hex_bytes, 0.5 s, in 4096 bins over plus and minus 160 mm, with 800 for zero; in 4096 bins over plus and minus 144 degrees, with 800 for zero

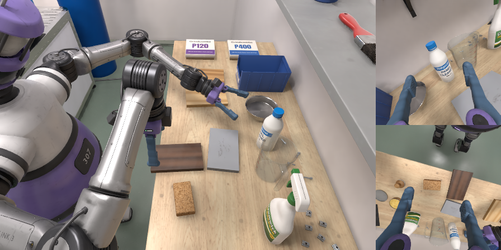R -82 485 366, 0 100 0, 3 0 100, 100. L 196 603 634, 87 27 -41, -46 16 -87, 100. Camera 779, 0 75 66, 100 0 0

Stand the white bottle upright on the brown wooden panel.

8008008008008008000006BF8D08EB84778576C000
